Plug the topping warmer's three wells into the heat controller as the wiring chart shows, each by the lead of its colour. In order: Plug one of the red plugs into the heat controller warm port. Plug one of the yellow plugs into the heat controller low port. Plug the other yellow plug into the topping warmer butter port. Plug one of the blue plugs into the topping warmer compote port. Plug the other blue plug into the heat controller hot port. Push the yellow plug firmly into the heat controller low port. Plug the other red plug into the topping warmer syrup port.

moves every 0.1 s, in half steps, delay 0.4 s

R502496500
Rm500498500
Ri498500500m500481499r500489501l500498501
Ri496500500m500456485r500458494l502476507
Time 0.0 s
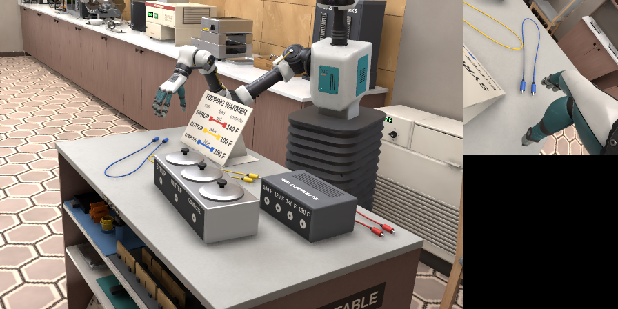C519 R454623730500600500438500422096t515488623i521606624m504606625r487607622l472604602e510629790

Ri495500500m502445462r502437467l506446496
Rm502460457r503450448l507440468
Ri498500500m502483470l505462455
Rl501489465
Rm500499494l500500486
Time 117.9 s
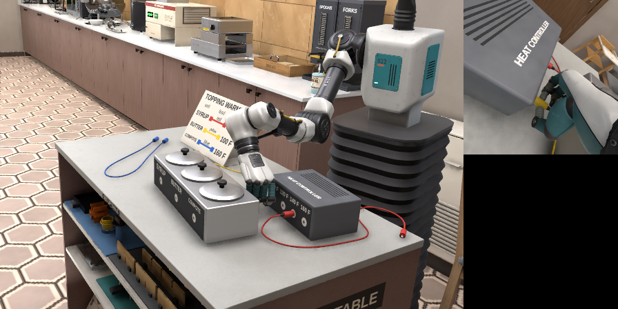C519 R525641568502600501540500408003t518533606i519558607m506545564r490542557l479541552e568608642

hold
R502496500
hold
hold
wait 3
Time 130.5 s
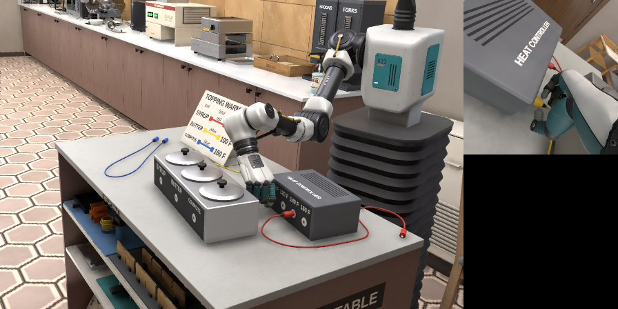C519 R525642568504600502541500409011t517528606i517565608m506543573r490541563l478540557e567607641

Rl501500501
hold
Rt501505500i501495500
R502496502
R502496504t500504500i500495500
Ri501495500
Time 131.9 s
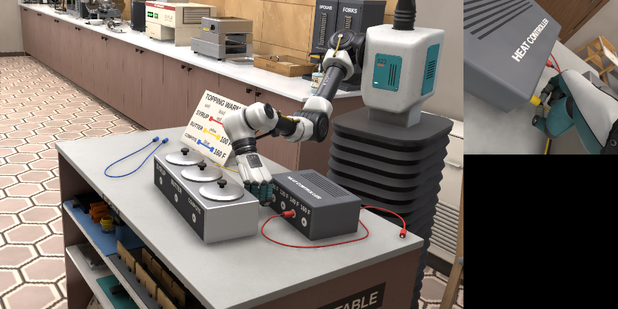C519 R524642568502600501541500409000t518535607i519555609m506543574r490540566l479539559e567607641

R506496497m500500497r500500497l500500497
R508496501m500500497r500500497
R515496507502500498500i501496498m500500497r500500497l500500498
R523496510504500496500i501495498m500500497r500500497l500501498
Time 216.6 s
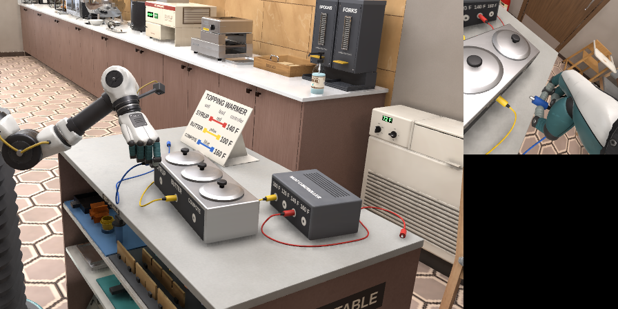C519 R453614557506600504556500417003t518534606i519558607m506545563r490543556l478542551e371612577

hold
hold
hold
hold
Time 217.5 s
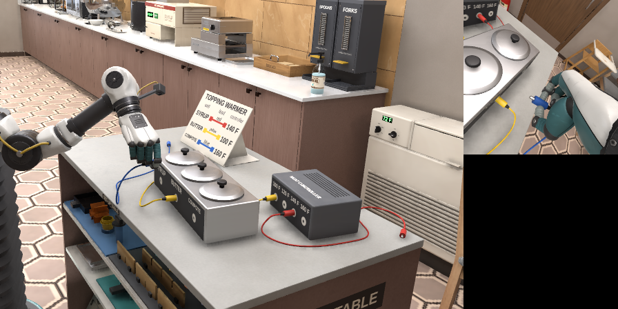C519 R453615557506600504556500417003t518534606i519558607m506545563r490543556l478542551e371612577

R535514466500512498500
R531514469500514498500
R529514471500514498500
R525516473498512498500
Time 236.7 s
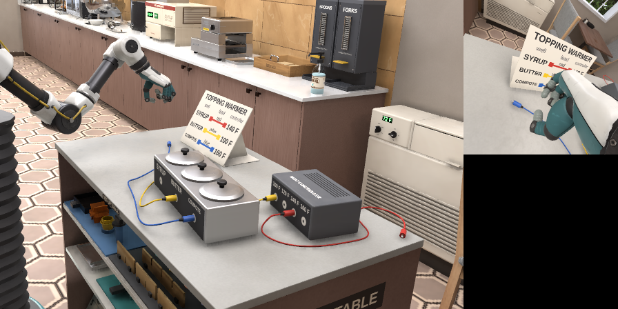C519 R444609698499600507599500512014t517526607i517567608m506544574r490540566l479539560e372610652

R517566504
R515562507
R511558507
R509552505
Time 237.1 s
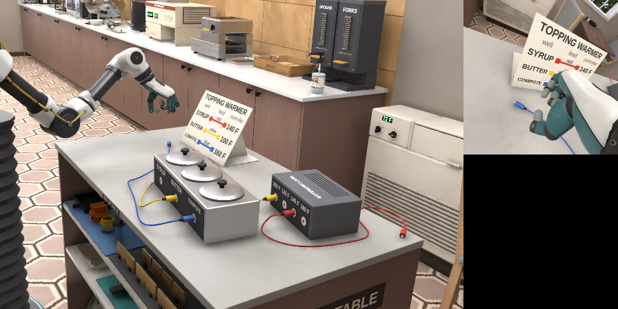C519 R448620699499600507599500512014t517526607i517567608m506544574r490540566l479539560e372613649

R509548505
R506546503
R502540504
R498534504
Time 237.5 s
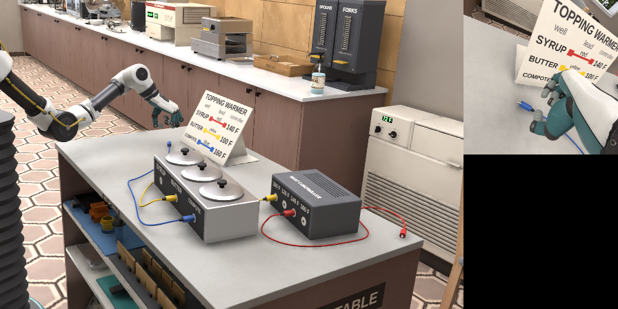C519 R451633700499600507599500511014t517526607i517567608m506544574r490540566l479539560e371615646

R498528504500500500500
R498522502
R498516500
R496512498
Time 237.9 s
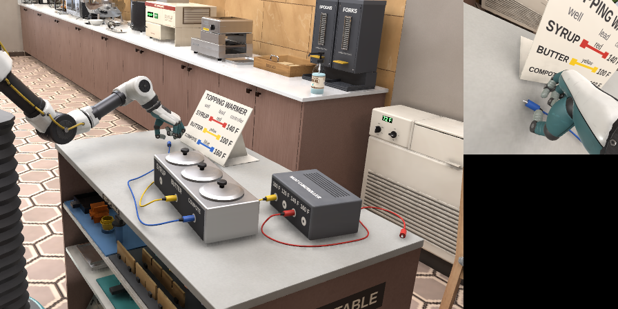C519 R453643701499600507599500511014t517526607i517567608m506544574r490540566l479539560e370617644

hold
R498500500
hold
hold
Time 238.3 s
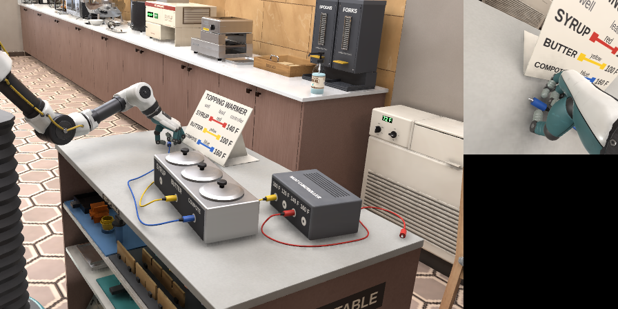C519 R453648701499600507599501511014t517526607i517567608m506544574r490540566l479539560e369617644

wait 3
R496496500
hold
hold
R498496500
hold
hold
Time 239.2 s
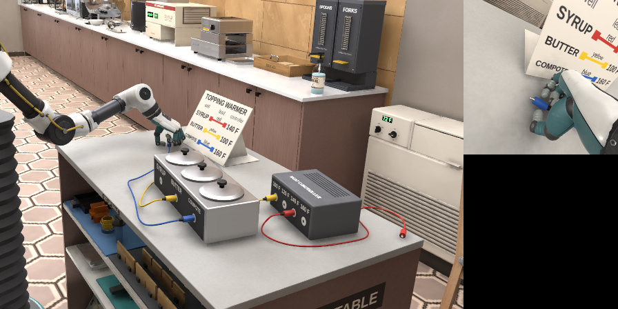C519 R453649701499600507599500511014t517526607i517567608m506544574r490540566l479539560e369617644

R498496498
R498498496
R497500494
R498502496
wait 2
Rt500505500i500495500
hold
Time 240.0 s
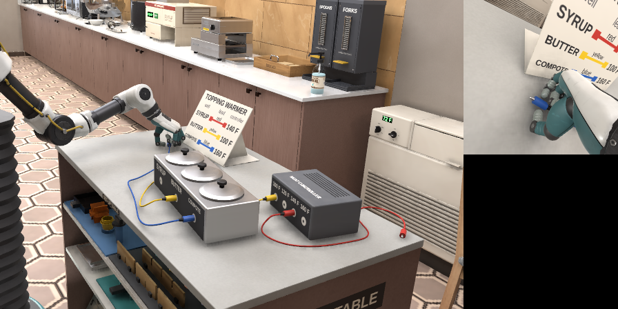C519 R453649701499600507599501511014t517526607i517567608m506544574r490540566l479539560e369618644

Ri500495500
Ri500495500
Rt500502500i500495500
Rt500502500i500495500
Rt500501500i500499500
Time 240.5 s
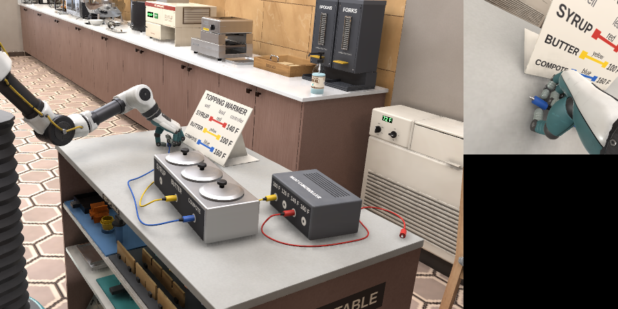C519 R453649701499600507599500511009t517530607i518564608m506544574r490540566l479539560e369618643

Rt500501499i500498499m500500499r500500499l500500499
Rt501502498i501497498m500500497r500500497l500500497
Rl501500497
R498496500t501503499i501496499m500500497r500500497
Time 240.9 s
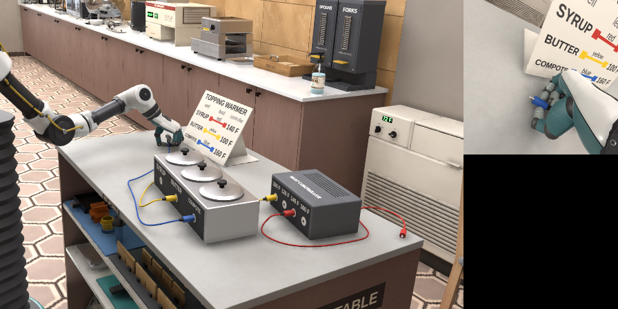C519 R453649701499600507599500511005t517532607i518559608m506544574r490540566l479539560e369618643

R498492500t500503499m500500497r500500497l501501498
R498486500m500500497l500500498
R498480500m500500497r500500497l500500498
R498476500m500500497r500500497l500500498
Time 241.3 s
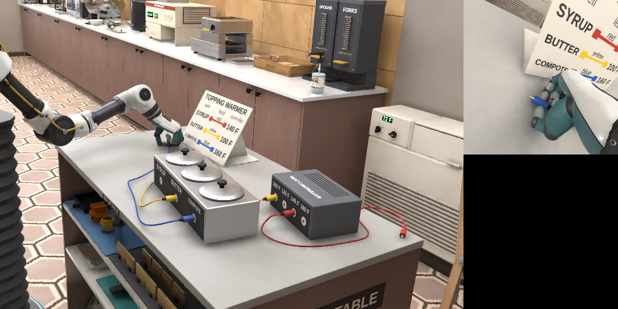C519 R453650701499600507599500511004t518533606i519559607m506544572r490540564l479539557e369618643

R496476498
R496474498m500501498r499501498l500501499
R498476498
R500476500
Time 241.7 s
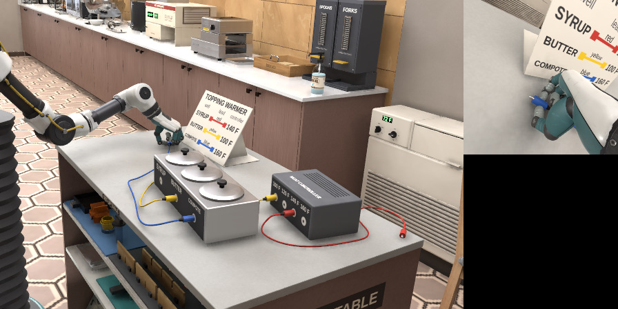C519 R453648701499600507599501511003t518533606i519559608m506544568r491540561l479539555e369617644

R498476500i500495498m500500499r500502499l500501499
R498478500
hold
hold
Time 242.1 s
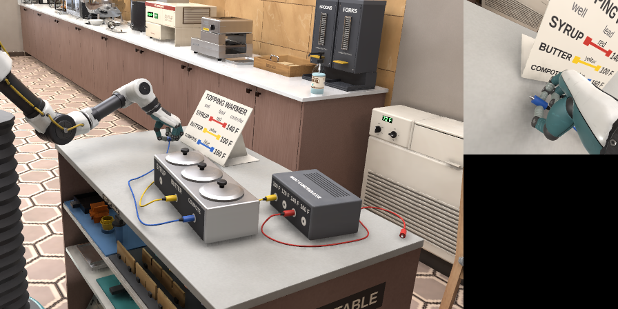C519 R453644701499600507599500511004t518533606i519559608m506545565r490541558l479540553e370617644

hold
hold
R498496500
R498484500e502486500
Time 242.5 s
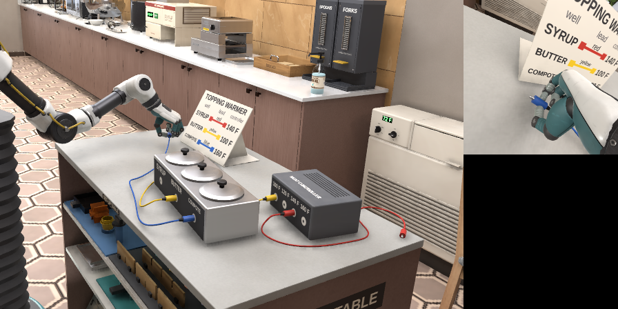C519 R453641701499600507599500511003t518533606i518558608m506545564r490542557l478541552e371616645

R498466500e500468500
R498450500e500452498
R496452500e500448498
R496464500e498454496
R496480498
R498494498
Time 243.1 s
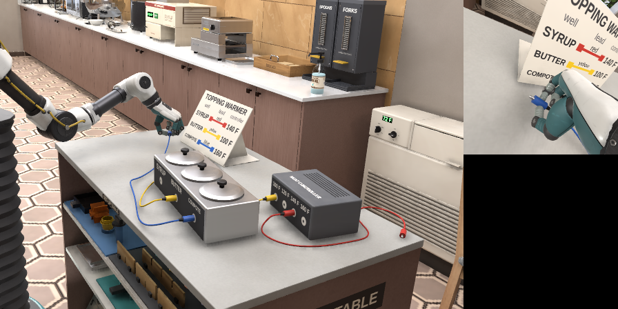C519 R453638701499600507599500511003t518533606i518558608m506545564r490542557l478541552e371614645

hold
hold
hold
R496494500t499502499i501495497
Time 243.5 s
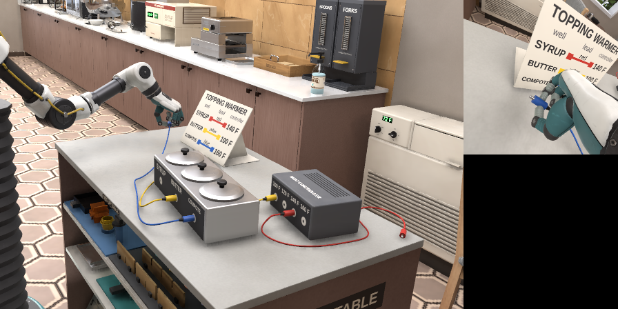C519 R453630701499600507599500511003t518533606i518558608m506545564r490542557l478541552e370605645

R496494498
R493490487500504500500t499503498i501494496r500500499
R489484469500510500500m500500499l500500499
R484480457500514500500r500501499
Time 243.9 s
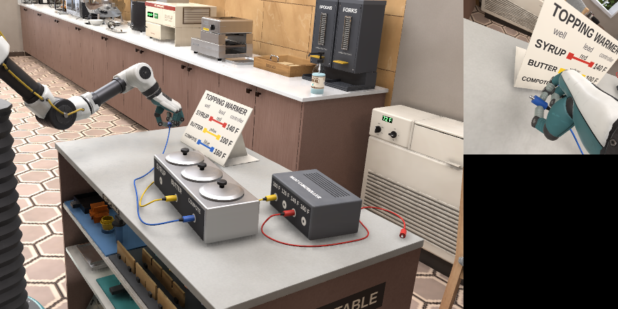C519 R453631701499600507599501511003t518533606i518558608m506545564r490542557l478541552e370605645

R483478455500516500500
R484478457500514500500
R484478459500514500500
R486480459500514500500
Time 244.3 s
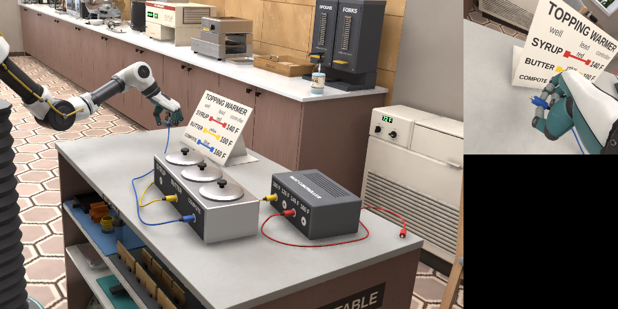C519 R452630698499600507600501508003t517533606i518558607m506545564r490542557l478541552e370606643

R486480457500514500500
R486478457498514500500
R483478455498514500500
R486478457500514500500
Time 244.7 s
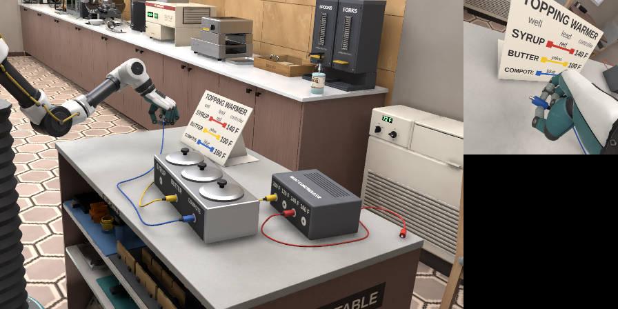C519 R449626689500600507600500498003t517533606i518558607m506545563r490543556l478541551e368610638

R486478457500514500500
R486478457500514500500
R484478457498516500500
R484478457498514500500
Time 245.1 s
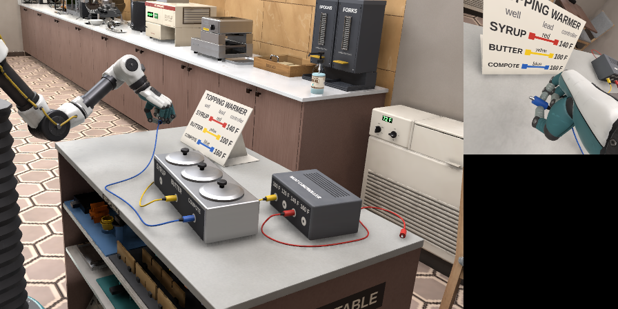C519 R447623681501600507599500488003t517533606i518558607m506545563r490543556l478541551e368612634

R484478459500514500500
R489484471500510500500
R495492486
hold
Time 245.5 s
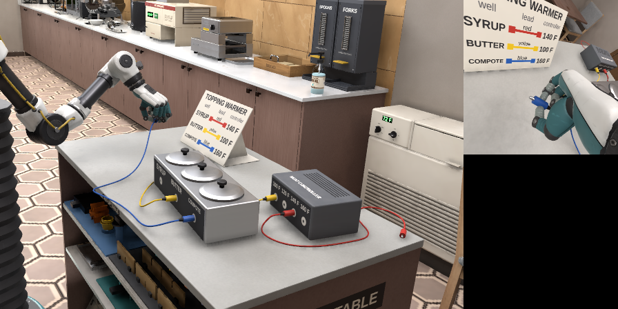C519 R444619672502600507597500478003t517533606i518558607m506545563r490543556l478541551e368614629

hold
hold
hold
hold
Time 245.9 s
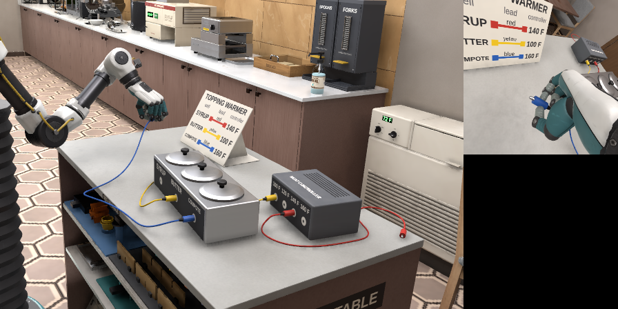C519 R442616666502600507596500471003t517533606i518558607m506545563r490543556l478541551e369614626

B500500492
Rt501503498m500500499 B500499478
B500498463
B499498449
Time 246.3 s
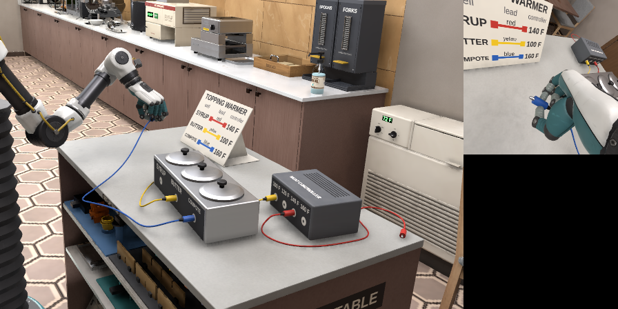C519 R442616666502600507596500471003t517533606i518558607m506545563r490543556l478541551e369614626

B499498437
B499497429
B499497426
B499497425
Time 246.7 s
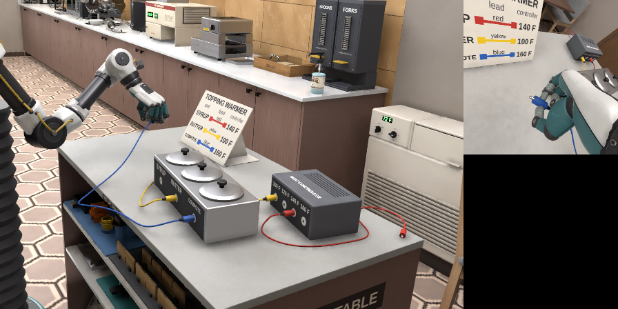C519 R444616658502600507594500466003t518533606i518558607m506545563r490543556l478541551e369614621

B499497428
B500497436
B500498446
B500498460
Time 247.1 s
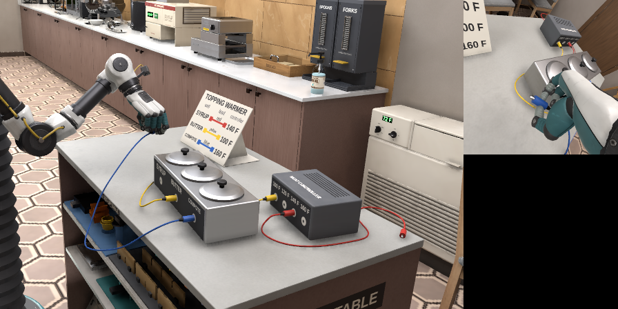C519 R447616627504600506586500448003t518533606i518558607m506545562r490543556l478541551e366614606

B499499475
B500498490
B501493499
B503482502
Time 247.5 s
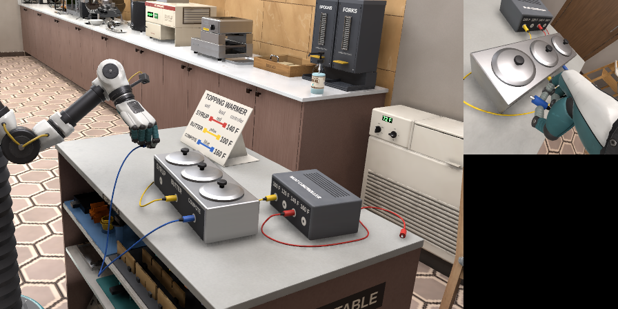C519 R445616597505600506574500433003t518533606i518558607m506545562r490543556l478541551e361614592

B504471501
B505461501
B506453501
B507449501
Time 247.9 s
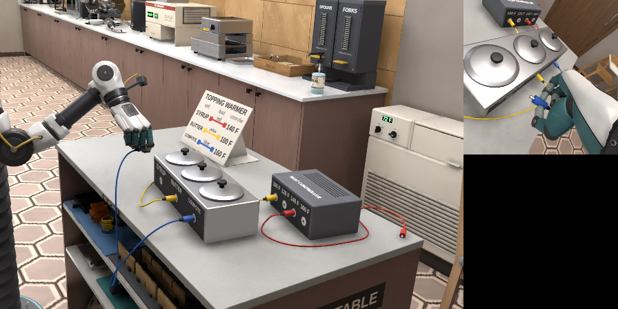C519 R443616590505600505571500430003t518533606i518558607m506545562r490543556l478541551e360614588

B508447501
B508447501
B507450501
B506456501
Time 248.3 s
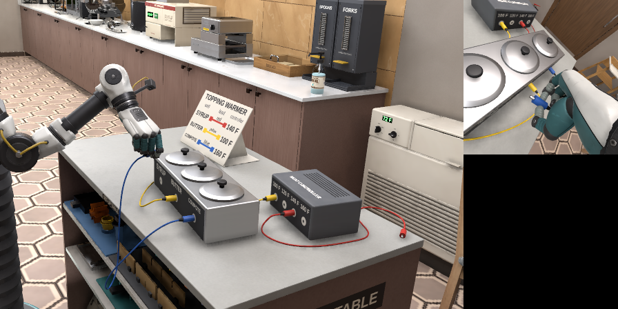C519 R452616577505600505571500430003t518533606i518558607m506545562r490543556l478541551e368614574

B505465501
B503474501
B501486500
hold
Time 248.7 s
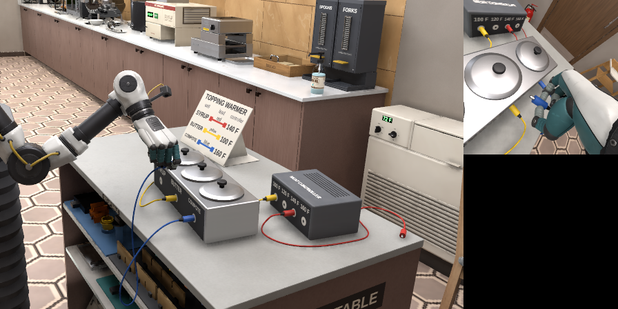C519 R464617559505600505572500430003t518533606i518558607m506545562r490543556l478541551e380614557

R494494505
hold
hold
hold
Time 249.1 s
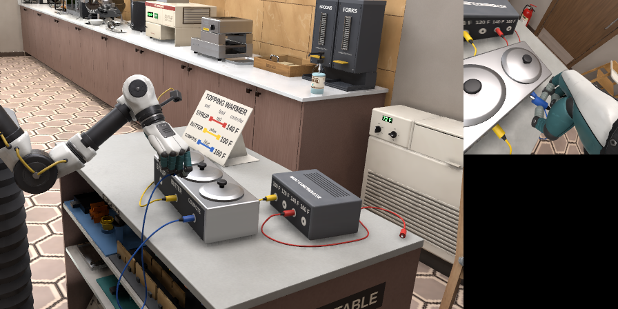C519 R470617549505600505572500430003t518533606i518558607m506545562r490543556l478541551e386614548

hold
hold
hold
hold
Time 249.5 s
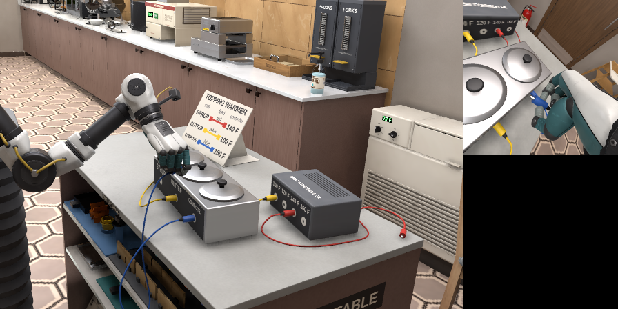C519 R470616550505600505572500430003t518533606i518558607m506545562r490543556l478541551e386614547

hold
hold
hold
hold
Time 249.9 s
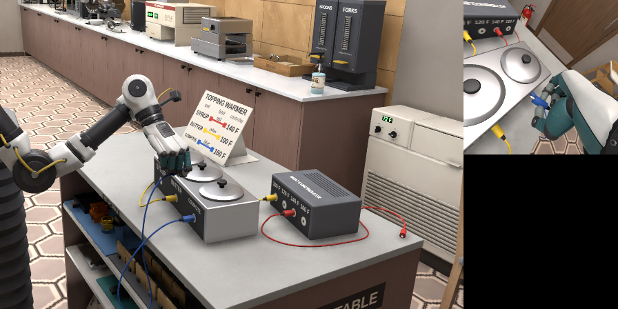C519 R470616549505600505572500430003t518533606i518558607m506545562r490543556l478541551e386614547

hold
hold
hold
hold
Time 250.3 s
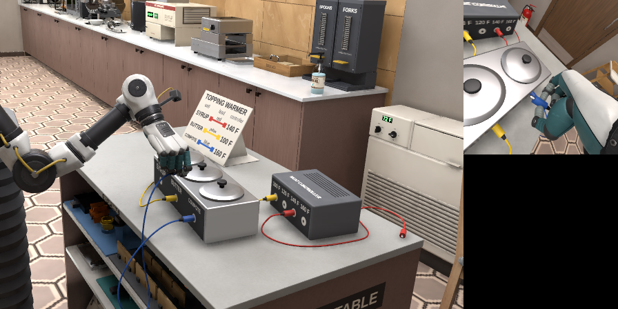C519 R470616549505600505572500430003t518533606i518558607m506545562r490543556l478541551e386614547

hold
hold
hold
hold
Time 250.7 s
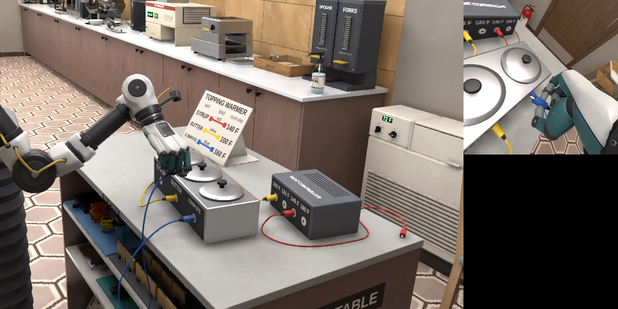C519 R470616549505600505572500430003t518533606i518558607m506545562r490543556l478541551e386614547

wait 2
R502498478502508500500
R505500455504516502500
R510502441506520503500
R512500444506520503500
R510500445506520501500
R508500445504520502500
R508500445504520502500
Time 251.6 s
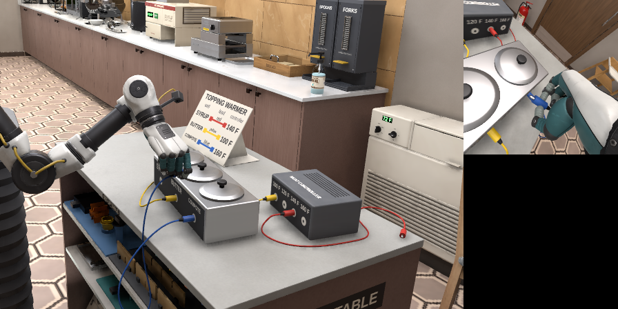C519 R471617545505600506568501427003t518533606i518558607m506545562r490543556l478541551e387613542

R511498447506520501500
R511498447506520501500
R511496447504522502500
R510498445504522502500
